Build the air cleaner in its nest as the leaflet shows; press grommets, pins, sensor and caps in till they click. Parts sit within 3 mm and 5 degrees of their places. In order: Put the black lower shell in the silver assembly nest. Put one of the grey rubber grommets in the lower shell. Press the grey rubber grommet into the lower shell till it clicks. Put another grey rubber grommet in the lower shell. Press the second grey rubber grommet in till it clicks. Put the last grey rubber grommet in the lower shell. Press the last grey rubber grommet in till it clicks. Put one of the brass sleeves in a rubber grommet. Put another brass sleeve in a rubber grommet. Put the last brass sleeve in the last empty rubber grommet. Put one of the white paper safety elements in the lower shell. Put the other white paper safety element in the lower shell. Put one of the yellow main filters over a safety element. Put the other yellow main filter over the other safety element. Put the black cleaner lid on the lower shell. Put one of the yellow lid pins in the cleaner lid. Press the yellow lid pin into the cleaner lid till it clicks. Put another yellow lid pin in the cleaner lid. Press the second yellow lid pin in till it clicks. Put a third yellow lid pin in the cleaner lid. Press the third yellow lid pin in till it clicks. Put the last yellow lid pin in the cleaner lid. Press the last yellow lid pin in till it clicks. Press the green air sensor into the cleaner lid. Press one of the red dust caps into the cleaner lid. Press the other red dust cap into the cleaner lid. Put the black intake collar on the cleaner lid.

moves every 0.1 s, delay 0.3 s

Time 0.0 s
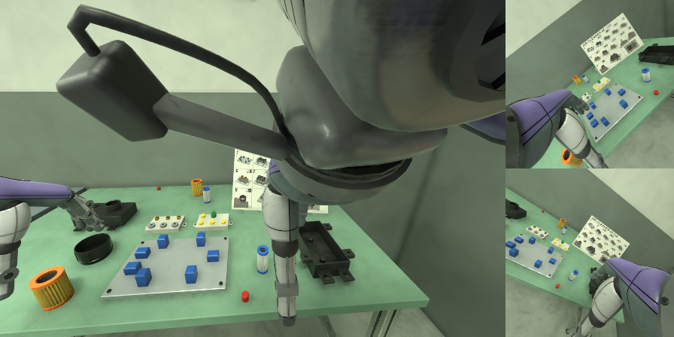C520 R511541287500600500511500599096t515488623i521606624m504606625r487607622e584498268 L431553299500600500489500401096t515512623i521394624m504394625r487393622e376543237 E506520

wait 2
R498502498498500502500
R495504496496501505500
R492507493494501508500e503504501
R488509490491502511500e505504500
R485509486488503515500e506507501
R482509482484505518500e508510502
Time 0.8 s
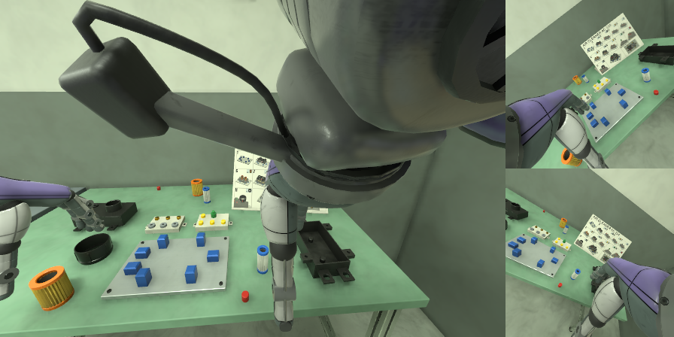C520 R509542286495600496511505599096t515488623i521606624m504606625r487607622e584500269 L431553299500600500489500401096t515512623i521394624m504394625r487393622e376543237 E506520

R479507479481506520500e509511502
R476505477478508523500e510514502
R475500474474511525500e512516502
R474493473470513526500e513516501
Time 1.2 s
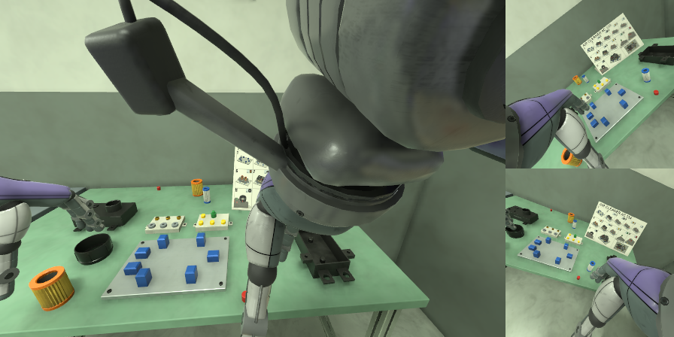C520 R501546278471593477513527595096t515488623i521606624m504606625r487607622e587503269 L431553299500600500489500401096t515512623i521394624m504394625r487393622e376544237 E506520

R474485474466515527500e513518501
R474477477461518528500e515520500
R477469482456520528500e515522499
R480463490452522528500e515524499
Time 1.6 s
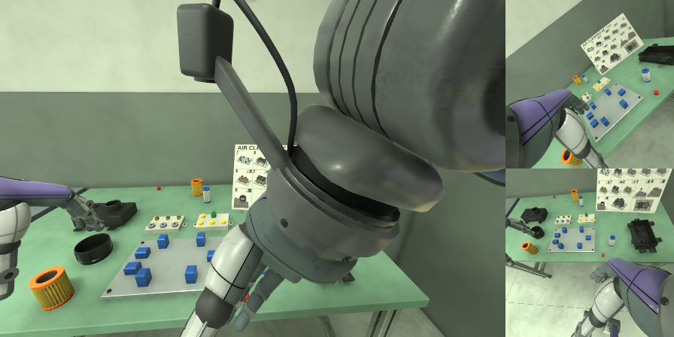C520 R488544266435561454510567574096t515488623i521606624m504606625r487607622e592510270 L431553299500600500489500401096t515512623i521394624m504394625r487393622e376544237 E506520

R486457501449523527500e516524497
R492455513446523526500e514523496
R499457526443523525500e515524495
R507462539440523525500
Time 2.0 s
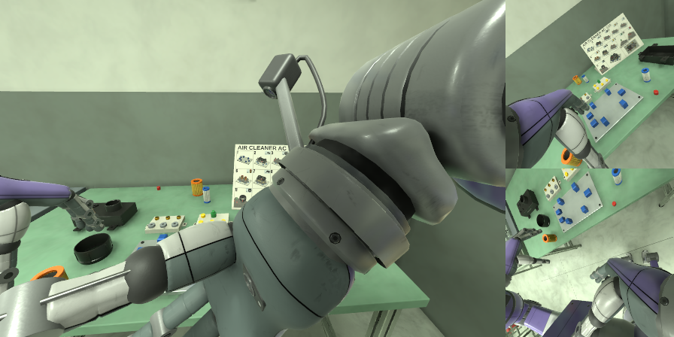C520 R477527260408496461489598515096t515488623i521606624m504606625r487607622e598519269 L431553299500600500489500401096t515512623i521394624m504394625r487393622e376544237 E506520

R516469551437524525500
R524479560436523526500
R533491566437523527500
R544500573438525529500
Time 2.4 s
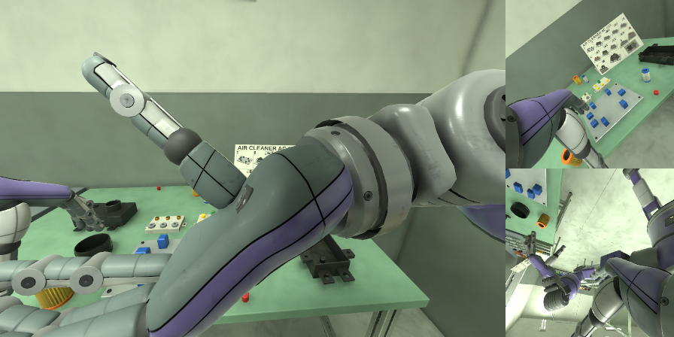C520 R479507276415451521448568448096t515488623i521606624m504606625r487607622e605528266 L431553299500600500489500401096t515512623i521394624m504394625r487393622e376544237 E506520

R556508574444527530500
R568517573448530530500e514522484
R575525565453531527500e512520484
R578534554455530523500e513517482
